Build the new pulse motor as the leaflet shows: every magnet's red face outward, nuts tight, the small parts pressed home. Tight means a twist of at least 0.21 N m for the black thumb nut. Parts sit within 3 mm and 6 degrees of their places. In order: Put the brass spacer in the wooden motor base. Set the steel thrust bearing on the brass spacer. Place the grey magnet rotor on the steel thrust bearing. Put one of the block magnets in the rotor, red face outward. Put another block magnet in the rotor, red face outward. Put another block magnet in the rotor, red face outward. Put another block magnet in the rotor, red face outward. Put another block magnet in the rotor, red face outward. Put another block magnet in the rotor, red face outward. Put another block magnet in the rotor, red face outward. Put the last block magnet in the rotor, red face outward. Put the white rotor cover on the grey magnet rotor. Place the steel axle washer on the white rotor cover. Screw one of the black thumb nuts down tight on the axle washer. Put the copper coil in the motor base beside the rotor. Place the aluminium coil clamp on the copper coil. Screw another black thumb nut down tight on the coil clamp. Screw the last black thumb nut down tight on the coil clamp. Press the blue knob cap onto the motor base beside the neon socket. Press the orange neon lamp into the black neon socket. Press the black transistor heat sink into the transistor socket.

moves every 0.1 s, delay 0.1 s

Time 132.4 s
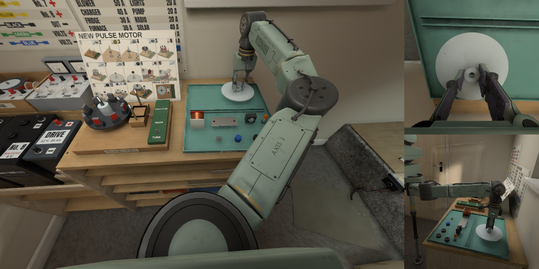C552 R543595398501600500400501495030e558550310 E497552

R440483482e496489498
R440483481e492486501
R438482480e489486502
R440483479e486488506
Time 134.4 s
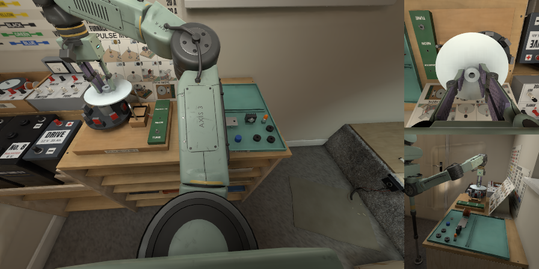C552 R414568356501600499400501495030e497532325 E497552

R481501494
R488502496
R493502499
R496502500
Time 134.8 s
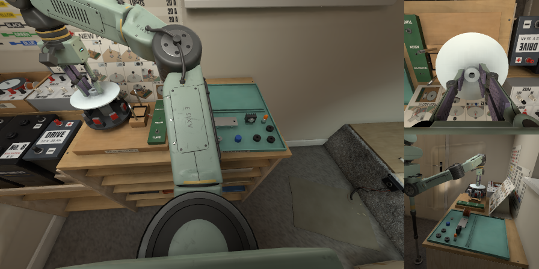C552 R406569353500600500400500495030e488532324 E497552

hold
hold
hold
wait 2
R501506500
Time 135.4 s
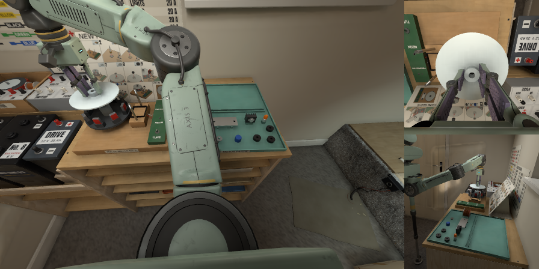C552 R406569353500600500400500495030e488533324 E497552

R501512501
R501515501
R500514500
R500512500
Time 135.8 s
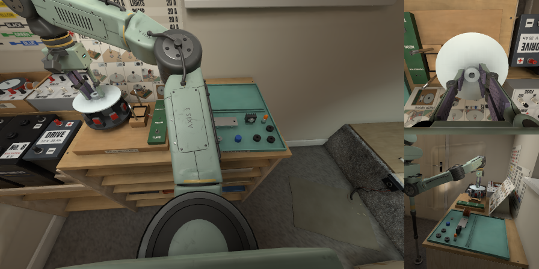C552 R406574353500600500400500495030e489535326 E497552

R501509501e504501500
R501504500
hold
hold
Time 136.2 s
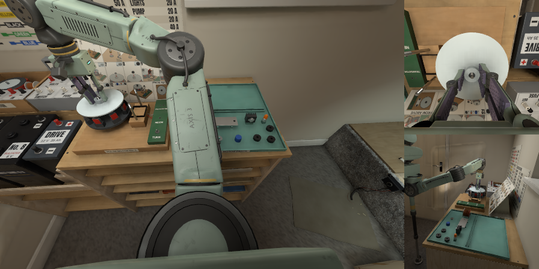C552 R406578353500600499400500495030e490536326 E497552

R500503500
R500507500
R499508500
R499505500
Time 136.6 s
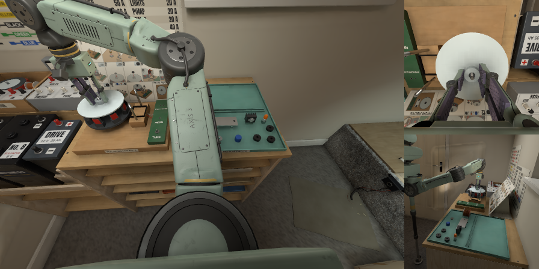C552 R406579353500600500400500495030e490536326 E497552

hold
R500501500500500500515
R500501500500500500512
hold
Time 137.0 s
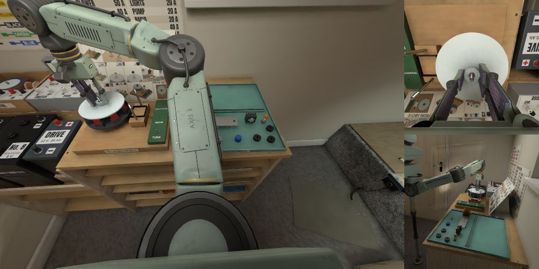C552 R406581353500600500400500495031e490537327 E497552

hold
hold
hold
R500494499
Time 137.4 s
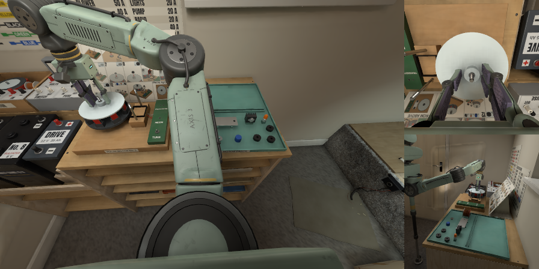C552 R406581353500600500400500495042e490537327 E497552

R499485499
R499472499
R502465499500500500496e496484491
R513474497
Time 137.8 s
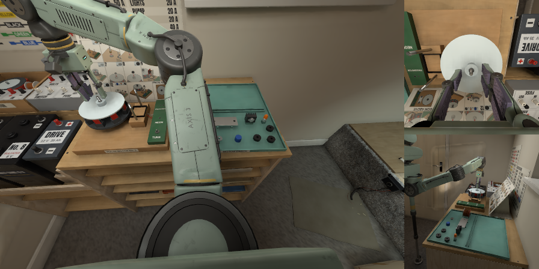C552 R406572353500600500400500495042e489535326 E497552

R526488495
R540501493500499500500
R552506490e557497498
R558506488e561497493
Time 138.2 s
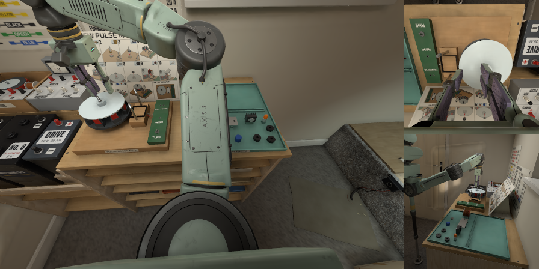C552 R419568350500600500400500494038e499531324 E497552

R561504487e562500489
R559505488e557504487
R558508489e556508485
R558512489e554511482
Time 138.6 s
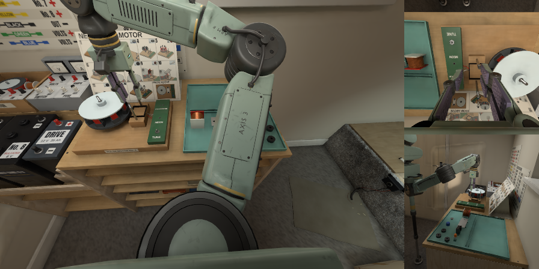C552 R445570345500600501400500494038e526531320 E497552

R558516489e553514479
R556519488499499499500e550517477
R556521487e549519473
R556521487e549522469
